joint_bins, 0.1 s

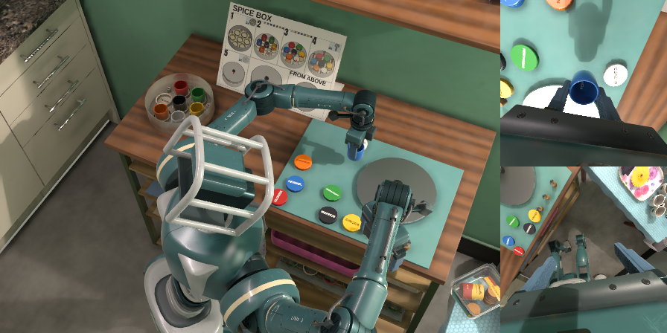R joints -15 139 44 107 140 -92 44, 351 -225 1132, 0 0 -100, 0 -100 0, 110. L joints 88 29 -83 69 -94 95 -16, 574 185 890, 0 0 -100, 82 57 0, 48. Torso joints 309. Base. Camera -147 -690 2348, 22 54 -81, 90 -43 -4

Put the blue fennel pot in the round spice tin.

128 128 128 128 128 128 128 255 129 141 130 142 130 131 130 89 128 128 128 128
